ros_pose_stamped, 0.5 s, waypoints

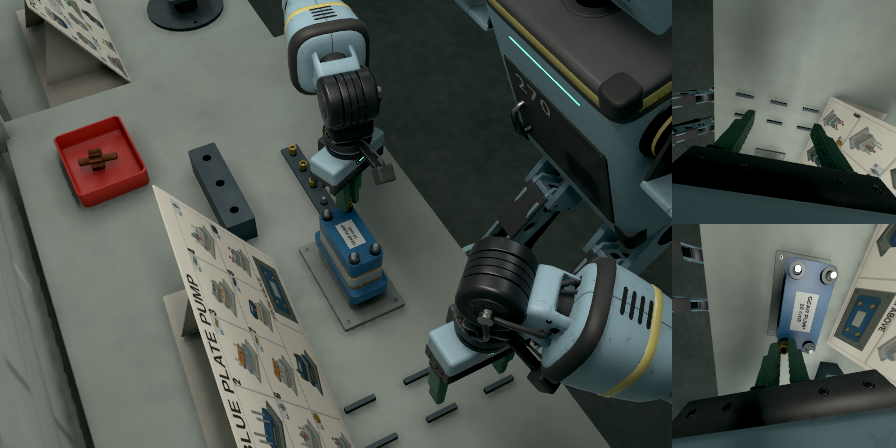R 460 -32 147, 0 0 -100, 92 38 0, 12. L 473 324 198, 0 0 -100, 100 1 0, 78. Base. Camera 775 598 992, -26 -55 -79, -90 44 -1
right_pose: {position: {x: 0.4600, y: -0.0317, z: 0.1470}, orientation: {x: -0.555, y: -0.832, z: 0.001, w: 0.000}}
right_gripper: {position: 0.0122}
left_pose: {position: {x: 0.4729, y: 0.3241, z: 0.1979}, orientation: {x: -0.703, y: -0.711, z: 0.000, w: 0.002}}
left_gripper: {position: 0.0780}
base: {forward: 0.0000, left: 0.0000, turn_left: 0.000}

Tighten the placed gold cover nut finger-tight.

right_pose: {position: {x: 0.4604, y: -0.0314, z: 0.1475}, orientation: {x: -0.918, y: -0.396, z: 0.001, w: 0.001}}
right_gripper: {position: 0.0002}
left_pose: {position: {x: 0.4730, y: 0.3239, z: 0.1978}, orientation: {x: -0.703, y: -0.711, z: 0.000, w: 0.003}}
base: {forward: -0.0008, left: -0.0004, turn_left: 0.000}
